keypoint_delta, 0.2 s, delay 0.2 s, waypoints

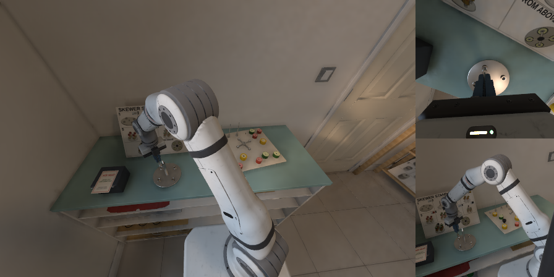R -260 577 450, 1 100 0, 80 0 60, 3. Base. Camera 671, 0 69 73, 100 0 0

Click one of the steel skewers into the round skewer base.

R500510501503501503496501498 B500500500
